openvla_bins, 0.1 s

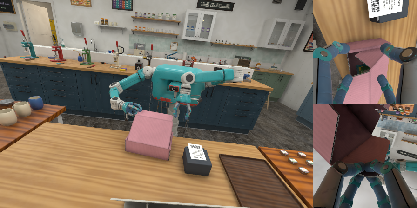R -102 48 876, 85 24 -47, 44 -81 38, 3, tips 0 -8 121, 7 0 121, 0 9 121, -7 0 121. L 142 68 804, -15 98 8, 56 16 -81, 68, tips 0 41 124, 41 0 124, 0 -40 123, -41 0 124. Base. Camera 1387, 9 -91 -41

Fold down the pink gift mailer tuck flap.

128 130 129 117 127 130 0 128 128 128 128 128 128 128 128 128 128 128 128 121 128 127 135 128 127 157 128 130 128 129 128 128 128 127 128 127 128 128 128 128 128
